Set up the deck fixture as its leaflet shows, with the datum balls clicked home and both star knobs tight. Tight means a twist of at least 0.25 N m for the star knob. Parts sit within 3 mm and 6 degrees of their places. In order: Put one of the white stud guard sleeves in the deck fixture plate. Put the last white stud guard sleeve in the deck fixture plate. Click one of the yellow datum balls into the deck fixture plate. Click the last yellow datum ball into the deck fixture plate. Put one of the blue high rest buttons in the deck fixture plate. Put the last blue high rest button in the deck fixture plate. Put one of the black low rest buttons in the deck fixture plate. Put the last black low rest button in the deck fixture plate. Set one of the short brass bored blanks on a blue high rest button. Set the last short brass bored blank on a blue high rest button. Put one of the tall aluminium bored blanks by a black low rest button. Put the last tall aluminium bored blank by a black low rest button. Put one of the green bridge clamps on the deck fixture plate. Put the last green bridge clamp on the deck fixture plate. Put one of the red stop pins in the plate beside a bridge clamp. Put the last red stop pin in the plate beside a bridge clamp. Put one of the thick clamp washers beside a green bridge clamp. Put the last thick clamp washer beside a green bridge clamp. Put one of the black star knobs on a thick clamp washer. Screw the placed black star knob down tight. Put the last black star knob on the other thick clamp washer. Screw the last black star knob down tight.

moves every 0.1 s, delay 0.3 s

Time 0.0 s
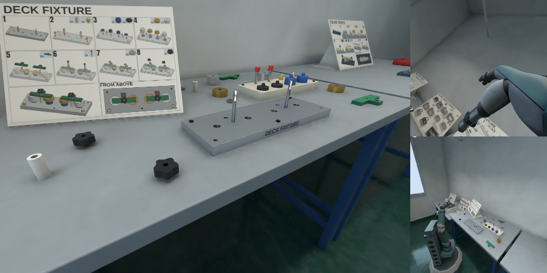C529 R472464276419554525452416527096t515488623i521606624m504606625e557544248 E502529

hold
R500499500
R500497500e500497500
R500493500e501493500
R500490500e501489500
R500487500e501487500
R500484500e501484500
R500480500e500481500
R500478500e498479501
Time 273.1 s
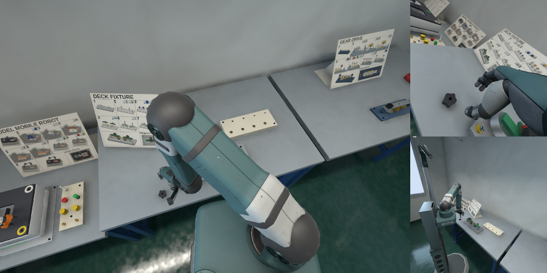C559 R454716319485599497432492573052t515513624i524580625m506580626e481578306 E502558

R493510494
R498503497500498499500
hold
hold
R500500500
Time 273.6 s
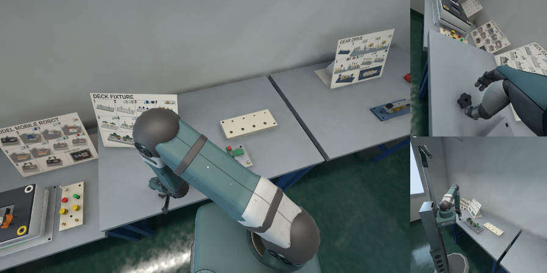C559 R447723313499600501415498553052t515513624i524580625m506580626e475583300 E502558

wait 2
R500506499
R499513499
R499518499
R500519499t500505500i500495500m500495500
R501516499
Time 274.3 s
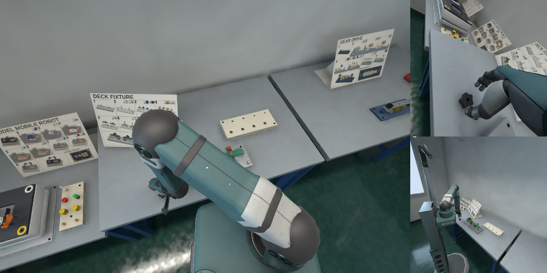C559 R447725313499600501415499553052t515513624i524580625m506580626e474584300 E502558

R500511500t500505500i500495500m500495500
R500505500t500504500i500495500m500495500
Rt500504500i500495500m500495500
R500500500t500504500i500495500m500495500
Rt500504500i500495500m500494500
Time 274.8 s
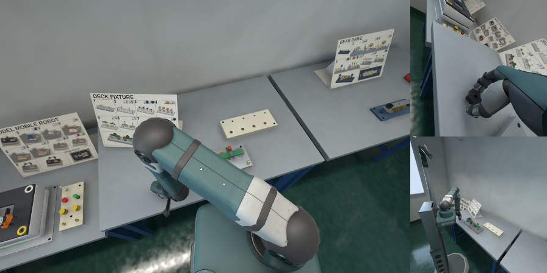C559 R446733312499600501415499553042t515518624i524575625m506575626e471592302 E502558

Rt500504500i500495500m500494500
Rt500499500i500495500m500500499
Ri500495500
Ri500495500
Rt500502500i500499500
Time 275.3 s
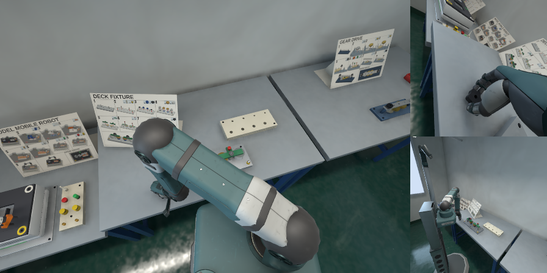C559 R446733312499600501415499553032t515521625i524567625m506569626e471593302 E502558

Rt501511498i499497499m500496499
Rt501516497i499495498m500493498
Ri499494498
Rt502515497i499492498m500493498
Rt502518496i499491497m500492498
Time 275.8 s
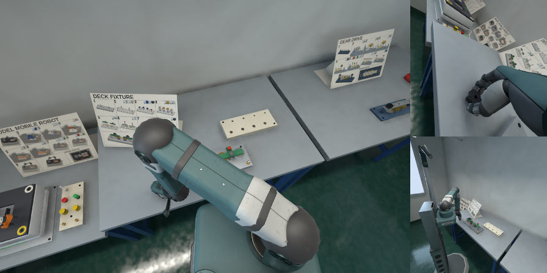C559 R446733312499600501415499553030t515522624i524565626m506569625e471593302 E502558

R500498500t502519495i499490497m500491497
R501489500t502520495i498489497m499490497
R504478502
R513467507500503500500t503520495
R523461513500506501500t504521494i498488496m500491497
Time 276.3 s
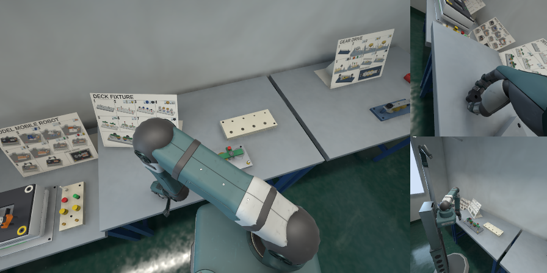C559 R446732312499600501415499553028t514523624i524564625m507568625e471592302 E502558

R529464518500509501500
R531472521500510500500t504524493i498487495m500490496
R530480519500509499500t504526492i497486495m500488496
R530485516500508499500t504528491i497485494
R536487518500510500500i497485495
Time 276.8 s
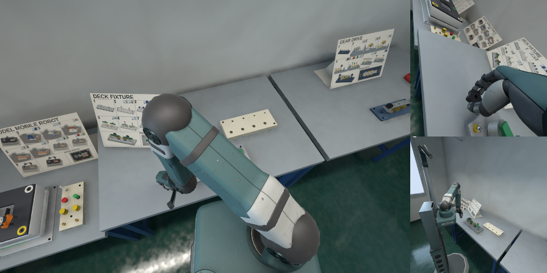C559 R456715318498600501421498561027t514524624i524564625m506567625e480576303 E502558

R543486521500513500500t503521495i498488497m500491497
R548486525500515500500
R549488527500516499500t504524493i498487495m500490496
R550491527500517499500t504527491i498485494m500488495
R550492528500517499500t504528491
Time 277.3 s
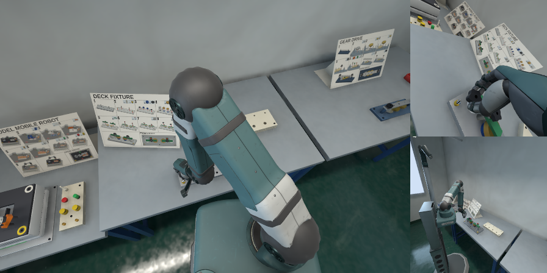C559 R476706328498600501435498576027t514524624i524564626m505567625e494567310 E502558

R550494528500517499500i497485495
R551496528501517500500
R552498528501517500500
R551500528500517499500
R550502527500516499500
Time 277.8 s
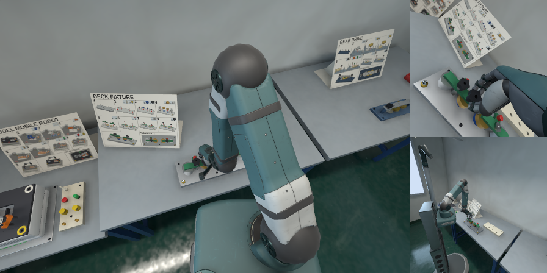C559 R501702341499600501461498592026t514524624i524564625m505567625e513562318 E502558

R548505526500515499500
R538509520500511499500
R526511513500507499500
R514508507
Rt505524493i497486495m501489496
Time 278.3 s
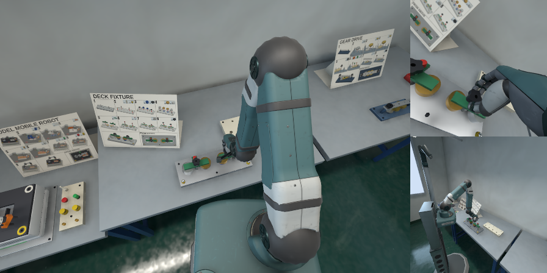C559 R526703355499600501489499599026t514524624i524564625m505567625e532562324 E502558

R502500500501500500500t504519495i498488496m501492497
hold
hold
hold
hold
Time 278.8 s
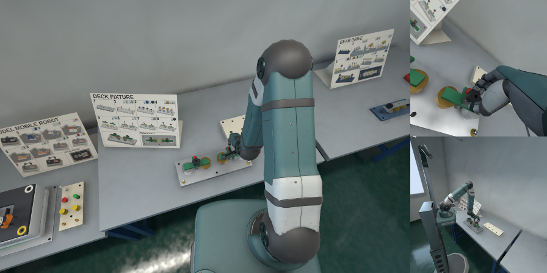C559 R531706357500600502494498600027t515524624i524564625m506567625e536565327 E502558

R499504501500499499500
R499509502500497498500
R499510502
R499509501
R500506500
R500502500
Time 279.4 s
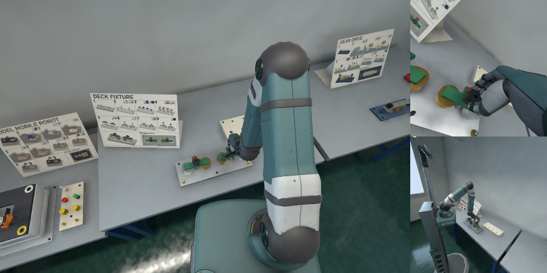C559 R531708357501600502491498600027t515524624i525564625m506567625e536567328 E502558

Rt504523494i497487496m500491497
Rt504526492i497486495m500489496
Rt504528491i497484495m500488496
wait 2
R500500500499500500500t502515497i498492498m500494498
R499500500498500500500t499500500i499500500m500500499
R499500501498500500500t500498500i500502500m500502500
R499500503498501500500t500496500i500504500m500504500
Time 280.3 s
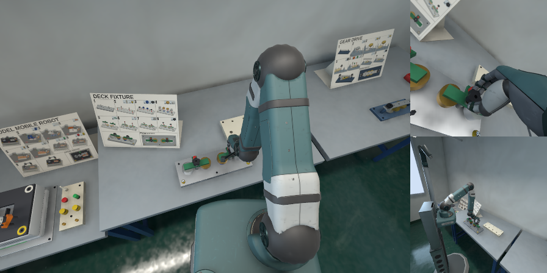C559 R530710358501600502491498600026t515524624i525563625m506566625e536570330 E502558

R499500504498501500500t501491499i500512499m500511500
R499500505498500500500t501482499i500521499m500520500
R500500505498500500500t501484499i500518500m500515500
R500501504498501500500t500493500
R500501504498501500500t500501500
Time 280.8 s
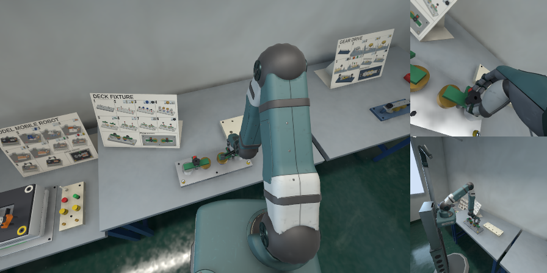C559 R530710358501600498492502600037t514518624i524569626m506571625e536569329 E502558

R500501504498501500500
R500500504498501500500
R498500505498500500500
R491500507499498500500
R484500510500496500500
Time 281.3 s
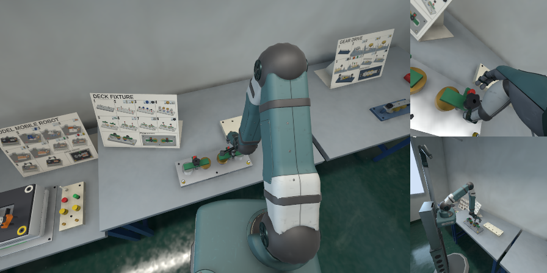C559 R530710361501600495493505600065t515506624i524586626m506586625e536568329 E502558

R485500515t501503501
R491500519t501506501
R500500521t500508501
R509500519501502500500t498509501
R516500512500504500500t494509500
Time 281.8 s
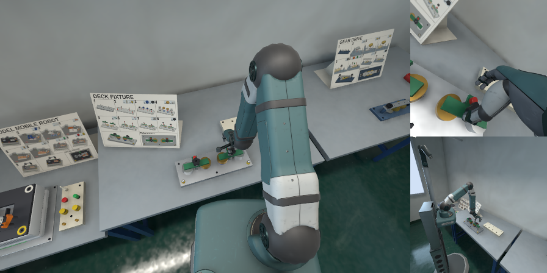C559 R525711365501600493489507599070t516502624i524586626m506586625e533569329 E502558

R520501504500505500500t492505500
R520500495500504500500t491501500
R516500487500503500500t493497500
R509501482t494494499
R501501480t497491499
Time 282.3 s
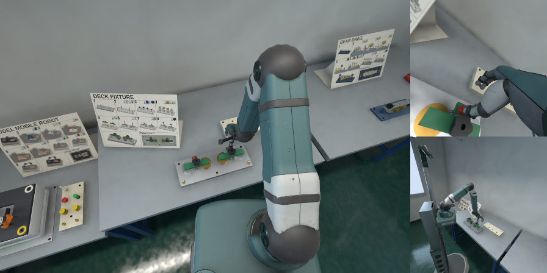C559 R530711372500600493495507600058t518514625i524586626m506586625e537570330 E502558

R492501481500497500500t500489499
R485501486500495500500t504489500
R480500494500495500500t508491501
R480500503500495500500t511496501
R484500512t512501501
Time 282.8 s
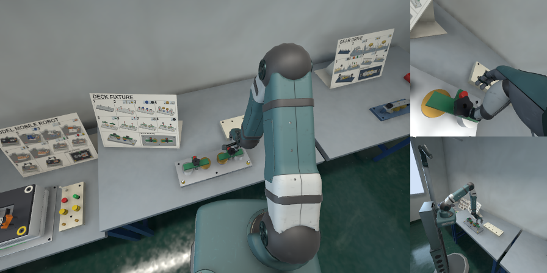C559 R532711364500600493496507600059t505512623i524586626m506586625e538569329 E502558

R491500518500499500500t510505501
R499499520500501500500t506507500
R508499518500502500500t501509500
R515500512500504500500t498509500
R520500506501505500500t496508501
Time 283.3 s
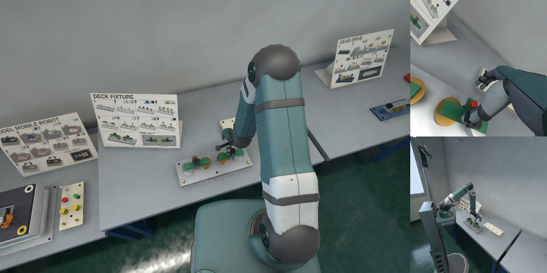C559 R525711367501600493489507599072t518499624i524586626m506586625e533569330 E502558

R521501497501505500500
R517501488500504500500t492500501
R510501482t490496500
R502501478t490491500
R493502479500497499500t494486500
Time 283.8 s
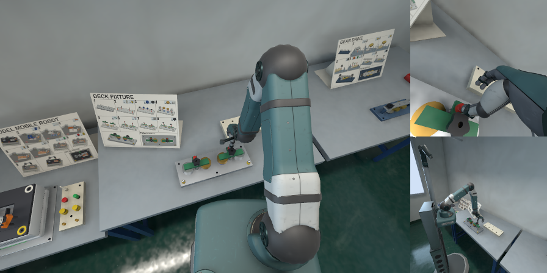C559 R532711372500600493496507600058t523514624i524586626m506586625e538570330 E502558

R485502483500495499500t500483500
R480501491500495500500t505484500
R479500501500495500500t509491500
R483500511500496500500t511498501
R490500517t511502501
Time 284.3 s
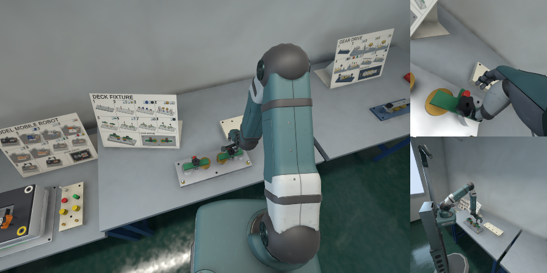C559 R531711363501600493494507600062t503509623i524586626m506586625e536569329 E502558

R498500520500501500500t509506501
R507500519500503500500t504509500
R515500514500504500500t499510500
R519500507500505500500t496510500
R520500498500504500500t491506500
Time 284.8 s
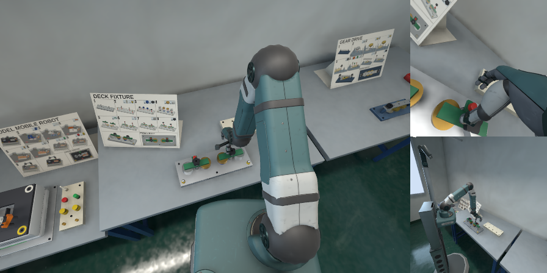C559 R525711368501600493489507599074t520497624i524586626m506586625e533570330 E502558

R518501489500503500500t489501500
R511501482500502500500t490497500
R504501479t491492501
R501501484t495488501
Rt500485501
